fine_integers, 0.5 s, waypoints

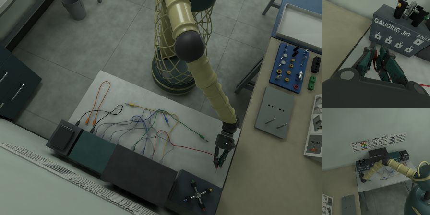R 1030 -248 77, 72 -52 -45, -58 -81 1, 13. Base. Camera 983 -580 1175, -30 13 -95, 34 94 2
103045,-24813,7714,23202,-7371,14167,1305,0,0,0

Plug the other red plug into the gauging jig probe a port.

106310,-25706,6370,21977,-9052,13605,705,-1,-1,-4
